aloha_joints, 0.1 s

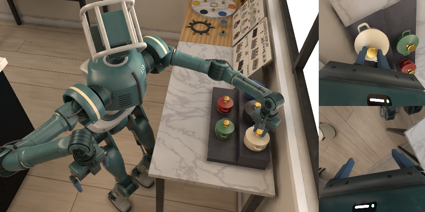R joints 49 93 -16 126 -68 115 -140, 275 -381 325, 0 0 -100, 0 100 0, 110. L joints 82 26 -65 46 69 -100 100, 624 281 184, 0 1 -100, -99 12 0, 31. Torso joints 405. Base. Camera 737 -598 1216, -41 52 -75, 78 63 1
[1.429, 0.450, -1.138, 0.801, 1.213, -1.745, 1.741, 0.28, 0.860, 1.615, -0.286, 2.202, -1.182, 2.006, -2.448, 1.00, 0.405, 0.000, 0.000, 0.000]

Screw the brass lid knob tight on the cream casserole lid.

[1.437, 0.455, -1.166, 0.800, 1.241, -1.730, 1.264, 0.01, 0.909, 1.596, -0.321, 2.199, -1.184, 2.026, -2.438, 1.00, 0.403, 0.000, 0.000, 0.000]
